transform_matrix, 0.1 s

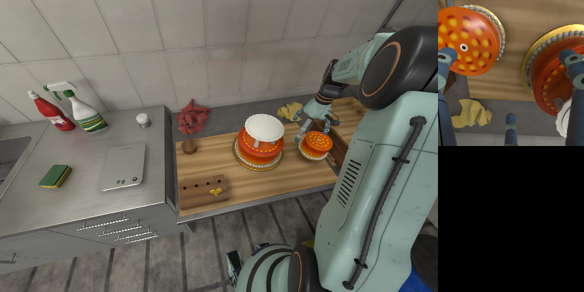R 446 -283 183, 0 0 -100, 43 90 0, 140, tips 0 -82 146, 66 38 148, -66 38 148. Base. Camera 45 194 686, 60 -13 -79, -21 -98 0
matrix: -0.905 0.426 -0.002 0.446 0.426 0.905 0.004 -0.283 0.004 0.002 -1.000 0.183; gripper: 0.140; thumb: 0.000 -0.082 0.146; index: 0.066 0.038 0.148; middle: -0.066 0.038 0.148
base: 0.000 0.000 0.000

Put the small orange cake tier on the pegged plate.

matrix: -0.841 0.541 -0.004 0.432 0.541 0.841 -0.004 -0.328 0.001 -0.006 -1.000 0.168; gripper: 0.134; thumb: 0.000 -0.075 0.148; index: 0.062 0.036 0.149; middle: -0.063 0.036 0.149
